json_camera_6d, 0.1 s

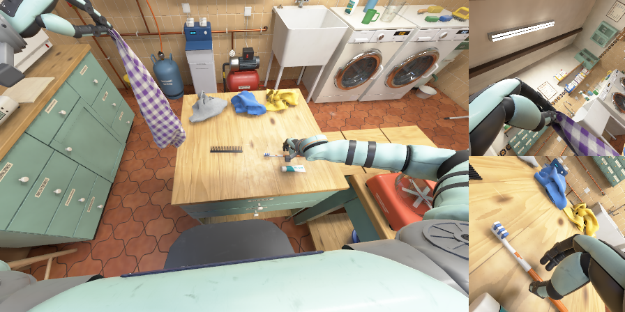R 232 -12 689, -1 53 85, -10 -85 52, 29, tips 12 18 105, 18 60 105, 4 59 105. L -245 -237 293, 48 -16 86, -41 83 38, 0, tips 14 -41 102, 16 -48 106, 4 -37 101. Base. Head -6 54. Camera 1424, 1 -53 -85
{"right": {"position": [0.232, -0.012, 0.689], "rotation": [-0.995, 0.084, -0.059, -0.103, -0.847, 0.522], "gripper": 0.029, "thumb": [0.012, 0.018, 0.105], "index": [0.018, 0.060, 0.105], "middle": [0.004, 0.059, 0.105]}, "left": {"position": [-0.245, -0.237, 0.293], "rotation": [0.776, 0.537, -0.330, -0.409, 0.828, 0.384], "gripper": 0.000, "thumb": [0.014, -0.041, 0.102], "index": [0.016, -0.048, 0.106], "middle": [0.004, -0.037, 0.101]}, "base": [0.000, 0.000, 0.000], "head": [-0.100, 0.949]}

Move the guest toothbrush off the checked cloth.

{"right": {"position": [0.233, -0.020, 0.677], "rotation": [-0.995, 0.084, -0.059, -0.102, -0.846, 0.523], "gripper": 0.027, "thumb": [0.012, 0.019, 0.105], "index": [0.018, 0.058, 0.105], "middle": [0.004, 0.059, 0.106]}, "left": {"position": [-0.246, -0.237, 0.292], "rotation": [0.776, 0.537, -0.329, -0.410, 0.827, 0.384], "gripper": 0.000, "thumb": [0.016, -0.057, 0.094], "index": [0.017, -0.028, 0.097], "middle": [0.004, -0.036, 0.101]}, "base": [0.000, 0.000, 0.000], "head": [-0.100, 0.948]}
